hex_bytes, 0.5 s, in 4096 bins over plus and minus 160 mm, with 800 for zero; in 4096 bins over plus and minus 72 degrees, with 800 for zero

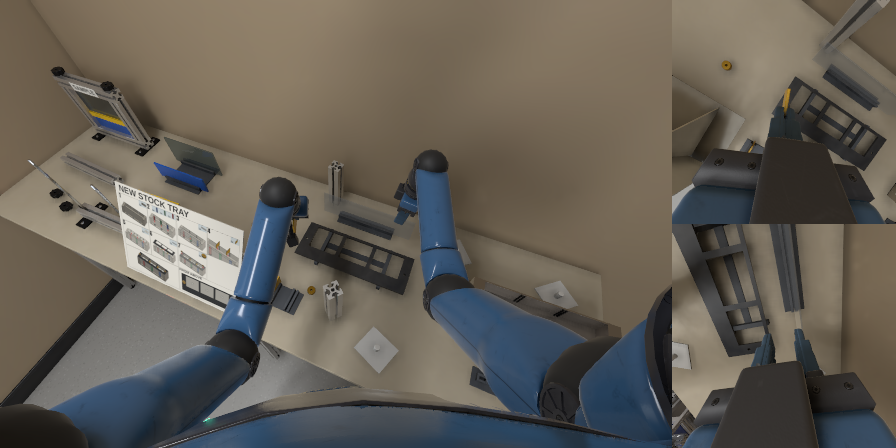R 196 749 529, -13 99 6, 39 0 92, 30. L -116 699 496, 1 91 42, 100 -1 0, 3. Base. Camera 908, 0 83 55, 100 0 0

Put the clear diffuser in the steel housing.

96989C8BB8098A6801AD7800800800800800800FF4800800800
